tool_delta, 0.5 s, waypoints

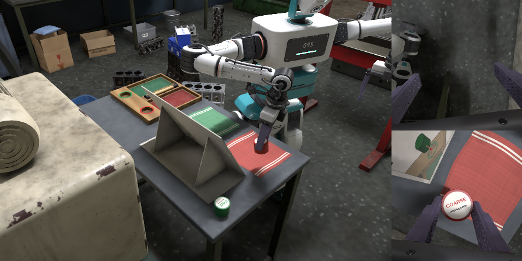R 240 691 850, -10 99 5, 49 0 87, 51. L 759 669 1083, 0 100 0, 75 0 -66, 128. Base. Camera 816, 0 60 80, 100 0 0

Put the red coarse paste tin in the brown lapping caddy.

R506511500499500499487 L500500500500500500500 B500500500
